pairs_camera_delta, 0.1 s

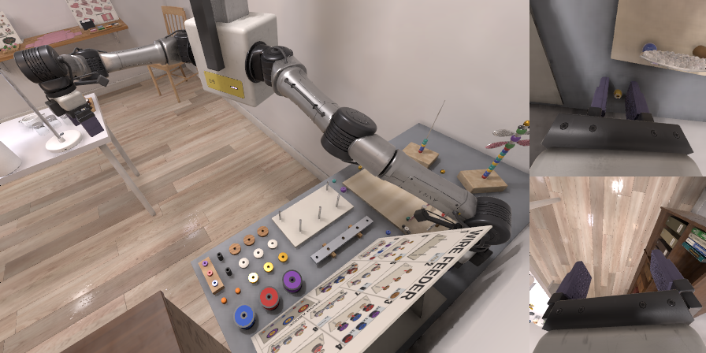R -519 -151 715, 10 68 72, 79 39 -48, 94. L 466 207 621, 10 68 72, 83 -46 32, 28. Base. Camera 1450, -10 -68 -72

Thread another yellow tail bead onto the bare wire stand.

R: position x=+0 y=+0 z=+0 | L: position x=+0 y=+0 z=+0 grip=-20 | base forward=+0 left=+0 turn_left=+0.0
